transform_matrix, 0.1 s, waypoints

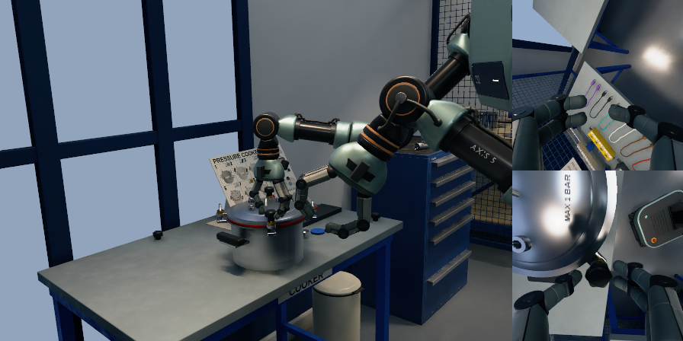R 608 -186 194, 0 0 -100, -91 41 0, 41, tips 0 -30 145, 12 28 147, -12 29 147. L 437 282 319, 58 0 -81, -81 0 -58, 25, tips 0 22 130, 12 -20 131, -12 -20 130. Base. Camera 368 983 556, 22 -95 -20, -97 -22 -4
right matrix: -0.408 -0.913 -0.002 0.608 -0.913 0.408 0.002 -0.186 -0.001 0.003 -1.000 0.194; gripper: 0.041; thumb: 0.000 -0.030 0.145; index: 0.012 0.028 0.147; middle: -0.012 0.029 0.147
left matrix: -0.003 -0.814 0.581 0.437 -1.000 0.002 -0.003 0.282 0.002 -0.581 -0.814 0.319; gripper: 0.025; thumb: 0.000 0.022 0.130; index: 0.012 -0.020 0.131; middle: -0.012 -0.020 0.130
base: 0.000 0.000 0.000

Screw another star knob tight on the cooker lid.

right matrix: -0.410 -0.912 -0.002 0.608 -0.912 0.410 0.002 -0.186 -0.001 0.003 -1.000 0.194; gripper: 0.031; thumb: 0.000 -0.025 0.145; index: 0.012 0.022 0.147; middle: -0.012 0.024 0.147
left matrix: -0.002 -0.816 0.578 0.438 -1.000 -0.002 -0.007 0.282 0.007 -0.578 -0.816 0.319; gripper: 0.024; index: 0.012 -0.021 0.130
